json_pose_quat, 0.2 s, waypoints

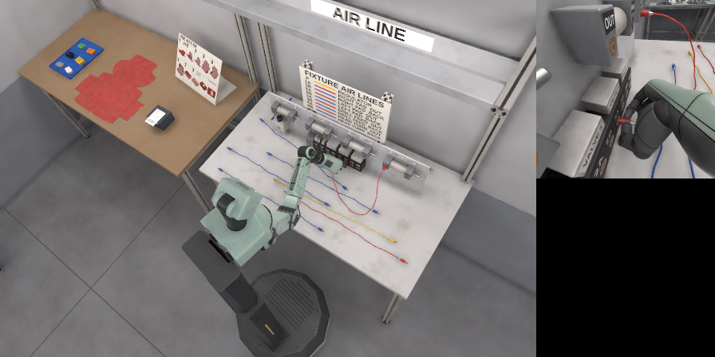R 730 194 47, 53 23 -81, 15 -97 -17, 0, tips 20 42 128, 24 67 132, 8 54 75, -14 52 68. Base. Camera -129 -599 1925, 24 46 -86, 73 -67 -15
{"arm": {"position": [0.730, 0.194, 0.047], "rotation": [0.105, -0.951, -0.047, -0.286], "gripper": 0.000, "thumb": [0.020, 0.042, 0.128], "index": [0.024, 0.067, 0.132], "middle": [0.008, 0.054, 0.075], "ring": [-0.014, 0.052, 0.068]}, "base": [0.000, 0.000, 0.000]}

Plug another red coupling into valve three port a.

{"arm": {"position": [0.738, 0.195, 0.046], "rotation": [0.106, -0.951, -0.048, -0.287], "gripper": 0.001, "thumb": [0.026, 0.066, 0.114], "index": [0.030, 0.044, 0.115], "middle": [0.008, 0.055, 0.075], "ring": [-0.014, 0.052, 0.067]}}
